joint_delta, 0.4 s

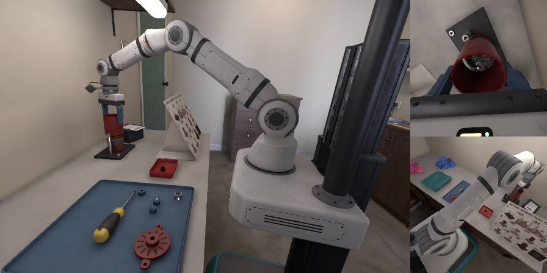R joints 10 52 61 0 67 -88, 741 -126 938, 0 0 -100, 98 -22 0, 80. Torso joints 484. Base. Camera 156 613 1164, 19 -93 -31, -97 -22 6

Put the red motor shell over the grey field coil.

R500504508500487500490
